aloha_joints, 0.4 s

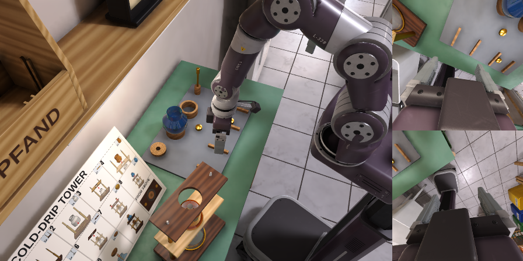R joints 11 7 27 122 0 25 -11, 336 -241 277, 0 0 -100, 0 -100 0, 94. L joints 16 21 35 110 -2 15 20, 357 275 194, -1 1 -100, 57 -82 -1, 92. Torso joints 908. Base. Camera 35 754 959, 41 -46 -79, -74 -67 1
[0.278, 0.358, 0.611, 1.914, -0.027, 0.263, 0.353, 0.98, 0.189, 0.116, 0.467, 2.126, -0.001, 0.433, -0.188, 1.00, 0.908, 0.000, 0.000, 0.000]

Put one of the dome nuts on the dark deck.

[0.227, 0.395, 0.628, 1.891, 0.001, 0.222, 0.306, 0.98, 0.189, 0.116, 0.467, 2.126, 0.001, 0.434, -0.190, 1.00, 0.908, 0.000, 0.000, 0.000]
